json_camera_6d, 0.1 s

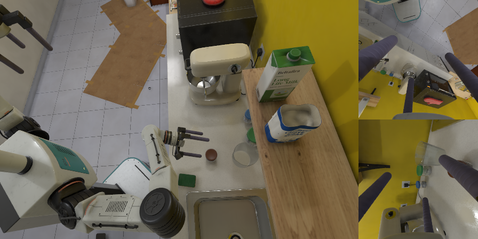R 112 115 900, 97 17 16, -19 97 14, 116. L -492 -216 610, 13 38 91, -73 -59 35, 116. Camera 2013, -13 -38 -91
{"right": {"position": [0.112, 0.115, 0.900], "rotation": [0.127, 0.169, -0.977, -0.193, 0.971, 0.143], "gripper": 0.116}, "left": {"position": [-0.492, -0.216, 0.610], "rotation": [-0.671, 0.714, -0.201, -0.730, -0.587, 0.351], "gripper": 0.116}}

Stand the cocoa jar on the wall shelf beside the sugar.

{"right": {"position": [0.101, 0.141, 0.951], "rotation": [0.103, 0.165, -0.981, -0.200, 0.969, 0.142], "gripper": 0.116}, "left": {"position": [-0.492, -0.216, 0.610], "rotation": [-0.671, 0.714, -0.201, -0.729, -0.586, 0.352], "gripper": 0.116}}
